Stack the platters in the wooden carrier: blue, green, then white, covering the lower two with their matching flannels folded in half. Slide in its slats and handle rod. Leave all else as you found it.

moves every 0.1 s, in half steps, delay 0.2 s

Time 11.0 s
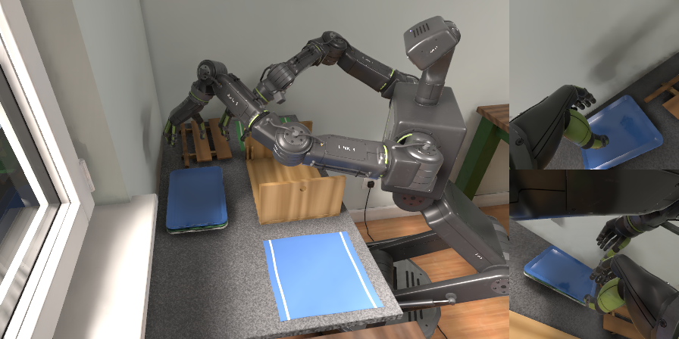C536 R486636483483598490403482487031t515524624i521570625m504570625r488571622l473573610e565591552 L450636480508600501599492515070t515496625i521411625m504411625r488410622l473412609e524614437

hold
R502504499 L502504499
R493520492 L493520492
R484542482 L483540480
R474564470e471556473 L474564470
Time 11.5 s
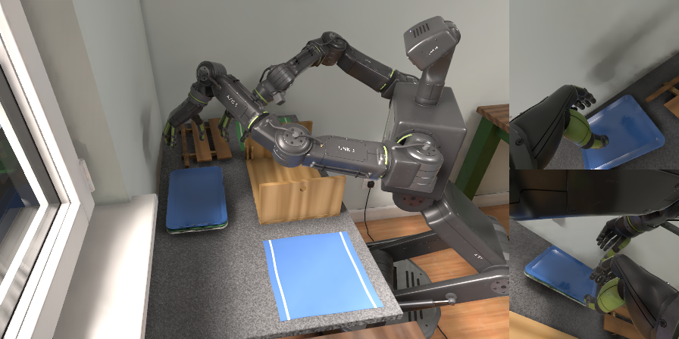C536 R485639481483598490403482487031t515524624i521570625m504570625r488571622l473573610e564592551 L448639478508600501599492515070t515496625i521411625m504411625r488410622l473412609e524615436

R470578463e461590470 L468580464
R469582459e466600464 L465584463
R470576463499500502500e473596460 L468576464
R477560474 L477558474
R485542484 L486540483
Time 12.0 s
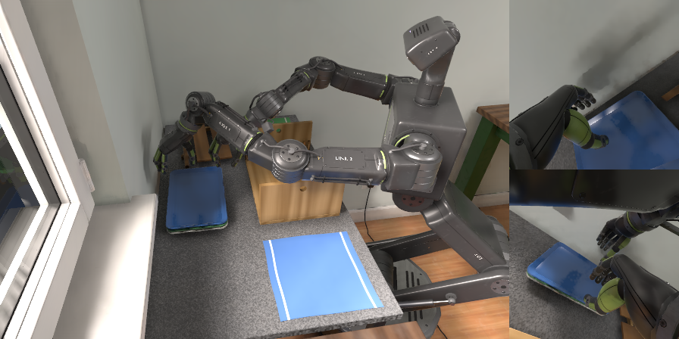C536 R476660471483598490402482487031t515524624i521570625m504570625r488571622l473573610e555614541 L439660468509600501599491515070t515496625i521411625m504411625r488410622l473412609e523625432

R493522492 L493522492
R499506498501500502500
hold
hold
hold
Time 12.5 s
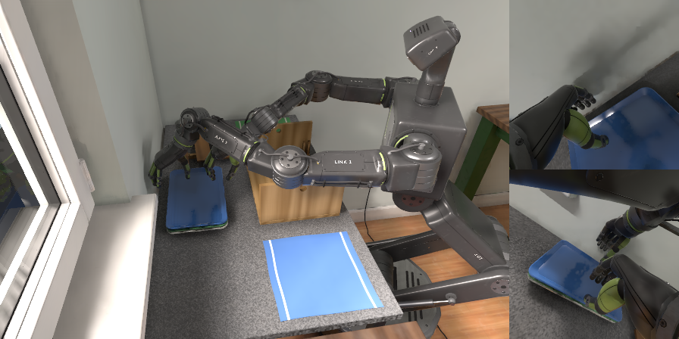C536 R475664470482598490403481487031t515524624i521570625m504570625r488571622l473573610e555618538 L438664467508600501599492515070t515496625i521411625m504411625r488410622l473412609e523627431

hold
R503524497e497526497 L502524499
R503546495e497544497 L501546498
R501550496 L501550496500502500500
R499538498 L501538498
R502534499500502500500 L502532501
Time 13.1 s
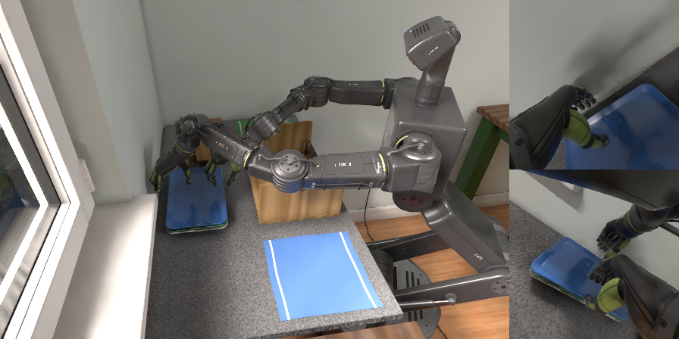C536 R475671469482598490403481487031t515524624i521570625m504570625r488571622l473573610e554625537 L438671466508600501599492514070t515496625i521411625m504411625r488410622l473412609e523632430

R502530501 L502528501
R502526501 L502526501
R502522501 L502524501
R502516499e502520499 L502516501
Re502514499
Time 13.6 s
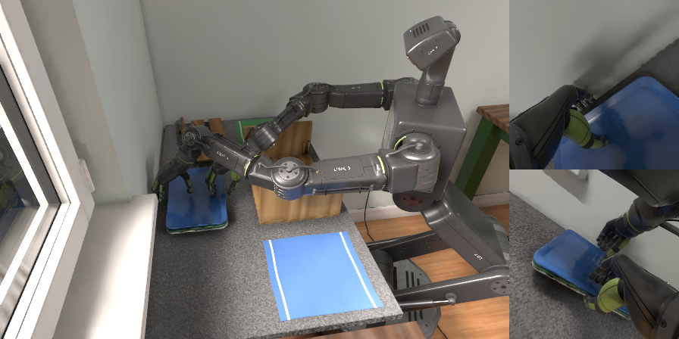C536 R475679469482598491403481488031t515524624i521570625m504570625r488571622l473573610e554629537 L438680466508600501599492514070t515496625i521411625m504411625r488410622l473412609e524636430

R502500501
R502500501
hold
R502504501 L502502499
R502506501 L502506499
hold
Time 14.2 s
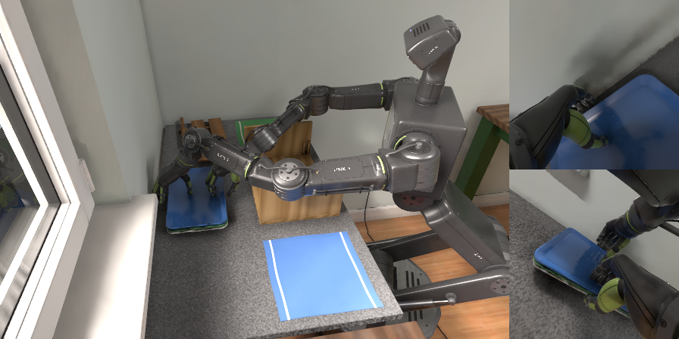C536 R475680469482598491403481488031t515524624i521570625m504570625r488571622l473573610e554631537 L438680466508600501599492514070t515496625i521411625m504411625r488410622l473412609e524636429

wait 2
L502506501
L502508501
Rm500500501
L502508501
hold
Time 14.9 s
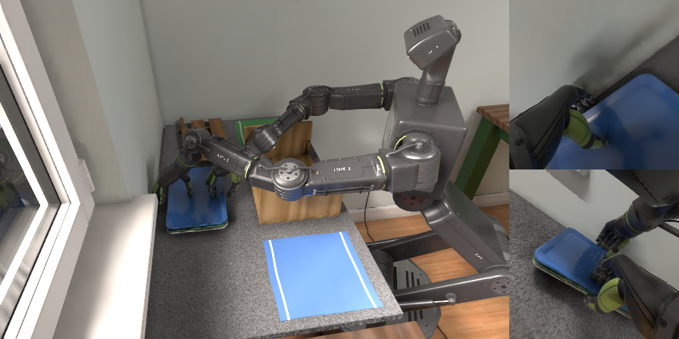C536 R475680469482598491403481488031t515524624i521570625m504571625r488571622l473573610e554631537 L438680466508600501599492514070t515496624i521411625m504411625r488410622l473412609e524636430

hold
R496504499 L507504502
R489502499 L513502502
R485502498 L515500502
R482500497 L517500501
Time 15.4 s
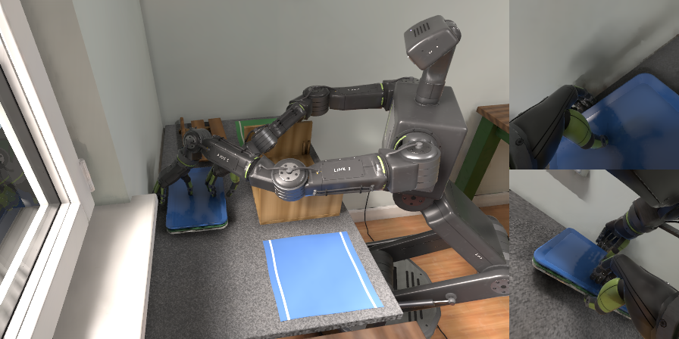C536 R473680469482598491403481488031t515524624i521570625m504569625r488571622l473573610e554631535 L439680466508600501599491514070t515496624i521411625m504411625r488410622l473412609e524637428

R483496499m500503501 L515496502
R485490498t500504500 L513490502
R490480501t501508500m500500499 L509478503i500503500r500502500
R494468502t501512499 L507468504i500505501m500504500
R499462502t501516499m500499500 L506462505m500505500r500504500
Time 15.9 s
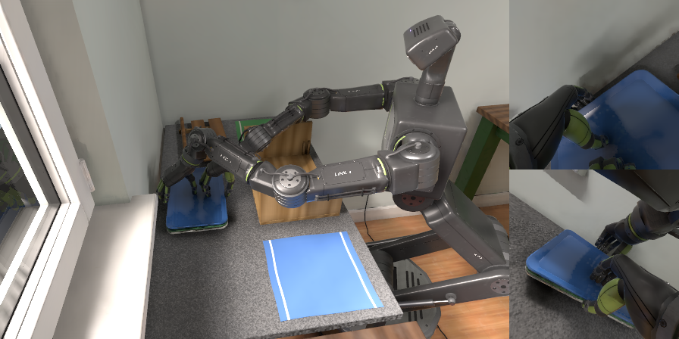C536 R470677468483598491402482488044t514512625i521570625m504571625r488571622l473573610e555631531 L442678466508600501599492514074t515496624i521407625m504407625r487407621l473412609e524637425

R501464502t501519498 L506466505i500507501r500505500
R499476502t501520498 L506478505i500507500m500506499r500506500
Rt501522497 Li500508500
Rt501523496 Li500508500m500507499r500507500
Rt501525496 Li499509500
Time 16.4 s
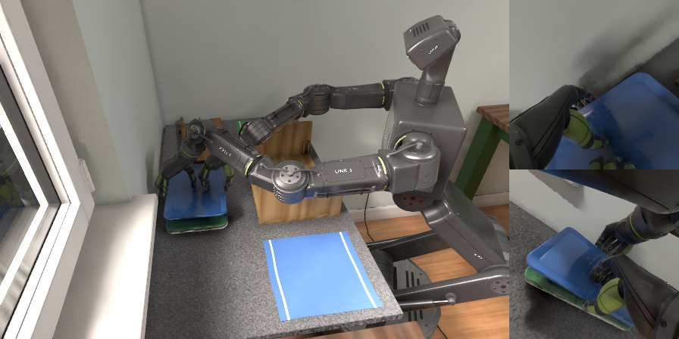C536 R470673467483598491402482488041t515514625i521570625m504570626r488571622l473573610e554628531 L441673466508600501599492514073t515496624i521408625m504409625r487408621l473412609e524635425

R498492507t501526495 L509494508m500507500r500507501
R508480520t502527495 L520484519i499509501r500507501
R517466535t502527494e501476550 L533470532500498500500i500510501m500507500r500508501e502498499
R526456544501498502500t502528494e502470562 L540460542e497484505
R531454547t502528493e506472567 L548458546500498500500i500511501m500508500r501509500e497480503
R540460542t501529493e512476567 L557464541i500512500
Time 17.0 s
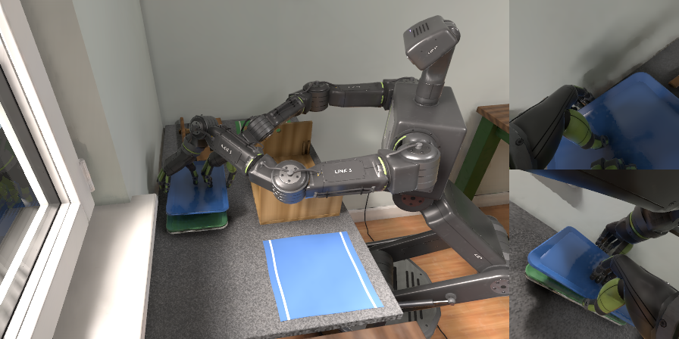C536 R475668473483598491403482487037t515518625i521570625m504570626r488571622l473573610e554624541 L445667471508600501599492515073t515496624i521407625m504409625r487409622l473411609e524633426

R551468537499498502500t501529492e511480562 L567474536i499513500m500508499l499497499
R568478529t501529492e516484564 L585484530l499496499
R581488525500500500500t502530492 L598490526499500498500i499513500r500509500
R588494521 L605498522i500513500
R590494520t502530491 L607496521i500514500l500501500
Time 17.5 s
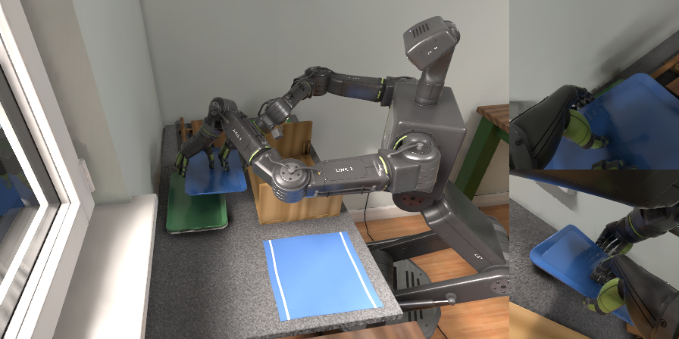C536 R492661481482598490403481485036t515520625i521571625m504570626r488571622l473573610e558620559 L463661479507600501599493516071t515496624i521409625m504411625r488410622l472408608e524633421

R588494521t502531491e519486540 L607496521l500501500
R588494521 L607496521e500486487
R588496521t501531490 L607498521499500498500i499514501l500501501e499462484
R590494520t501531490m500500499 L606496520l501502501e498452488
R590496520i500498500 L606498520m500505500r501507500l500501501e497448497
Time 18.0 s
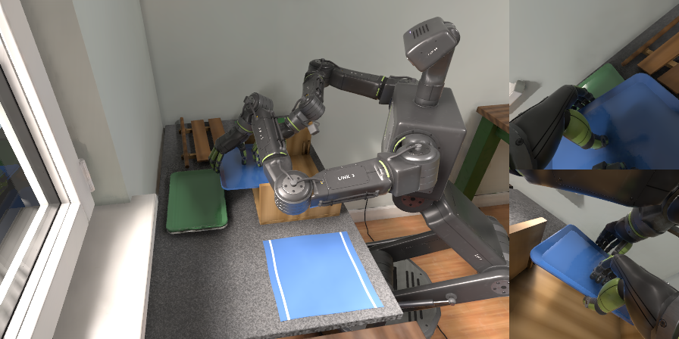C536 R519661486482598490403480485035t515521625i521572625m504571626r488571622l473573610e563617571 L489661484507600501598493516071t515496624i521409625m504411625r487411622l472408608e525633415

R586498520i500497500 L605498520i499514500l500499500e499442509
R576504516i500496500 L596504519r501506499e499444511
R565512514t502529491m500500501 L582512515i500515500e500454515
R541526510i500495500 L560526511e500468515
R518540505t502528491 L538538507m500504500r500505500e500482515
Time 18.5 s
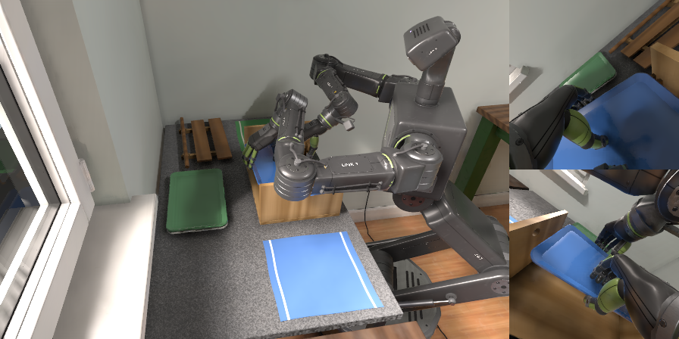C536 R541661490482598489403480485034t515523624i521573626m504571625r488571622l473573610e566617575 L511662488507600502598493516070t515496624i521410625m504412625r488411622l473409608e525620416

R503550503t502528492i500494500 L521550506m500503500e499494511
R494556502i500494499 L514554504e499506511
R492550500t502527492 L509548503m500503499r500505500
R492540500i500494498 L509538503r500504500
R492532500t502527492i500493498 L509530503i499515499m500502499
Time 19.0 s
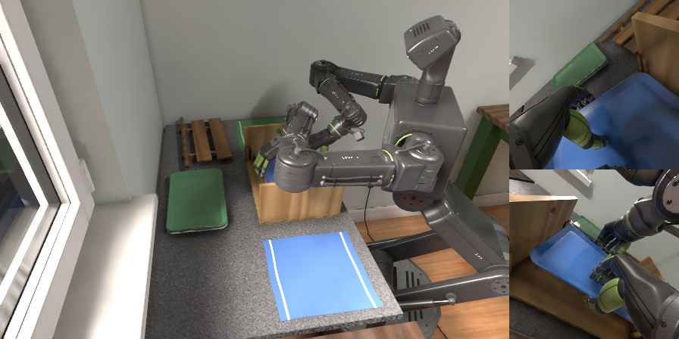C536 R546675491482598489403481485034t515522624i521572626m504571626r488571622l473573610e565625575 L516675489508600501598492516070t515496624i521410626m504412626r488411622l473408608e525620417

R494526502 L510526505
R496516501 L507518504
R498508501i500503501 L505508503i499514500m500501500
R502502501501500498500t501525493i500505501 L498500501
R507498504500500494500m500497500 L492496500r500503499
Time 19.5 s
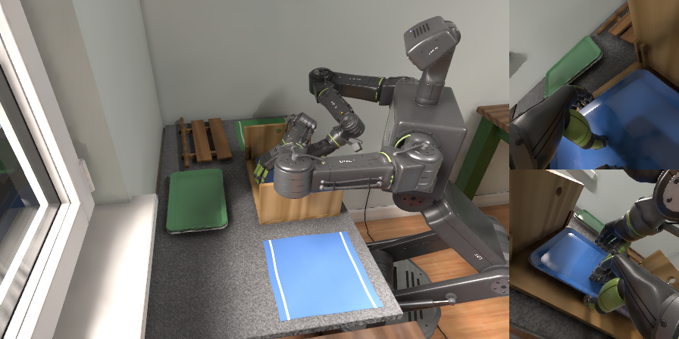C536 R547681491482598490403481485030t515524624i521565624m504572625r488571622l473573610e564630574 L516681489508600502598491516070t515497624i521412625m504412625r487411622l473408608e524624417

R514492504500502492500 L485490500
R518490505501502491500t501520494m500493500 L483488499i500508500m500499500r500499500
R513494502t502515495m500491500 L489490499i500504500m500498500r500497501
Rt501506497m500496499 Li500501500r500497501
R502500499499500498500t501498500m500501499 Li500497500r500498500
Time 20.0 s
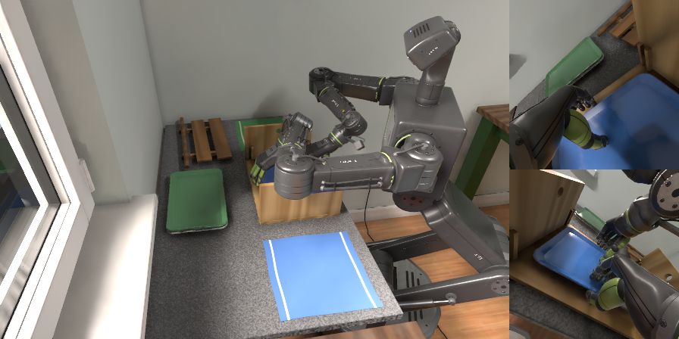C536 R550679492486599491402485486012t515543620i521570625m504569626r488571622l473573610e564628574 L512680488508600501598491516065t515496624i520421626m504412625r487412622l473408608e525623416

Rt500494502m500503500 Li500495500
R502498499t500487504 L500498500i501492500
R504484499499500496500t499484504 L498484501i501493500
R506466500500500494500t499487503 L498466499i500495500
R504452499 L500448492e505466488
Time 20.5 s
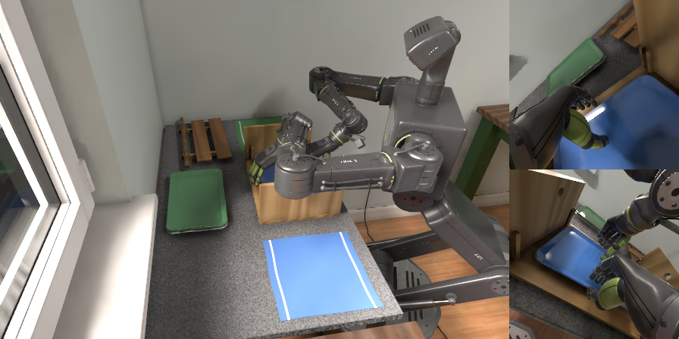C536 R551677492488599491402487486024t515531623i521570625m504571625r488571622l473573610e565627575 L512678488508600501598492516069t515496624i521413626m504411625r487411622l473408608e525622416

R496444495501500498500 L501436483501502502500i500499500
R481450487501502498500 L498430461501508502500
R469462482503504497500e492466480 L495432437499512502500
R465470481503504497500e492470481 L492436421499512502500
R464470484501502498500 L493438416501512502500
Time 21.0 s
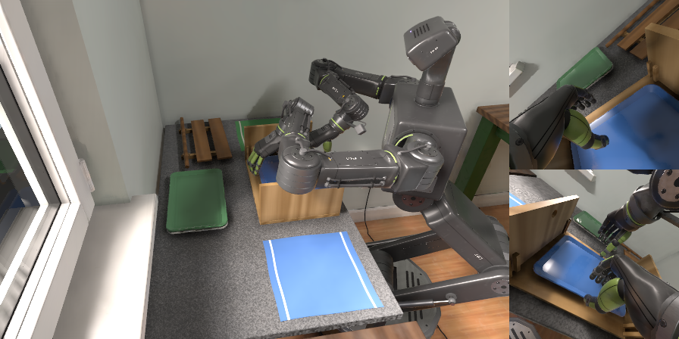C536 R548665490491599492401490487031t515524624i521570625m504571625r488571622l473573610e564618572 L511663482507600501599493512070t515496624i521411626m504411625r487410622l473408608e528613405

R464470484501502498500 L493442414501514502500
R464470486501504498500 L492448413499514502500
R464468484504504499500 L493454410499514502500
R461466483504504499500 L493456408501514502500
R460466479501504498500 L493460404501514502500
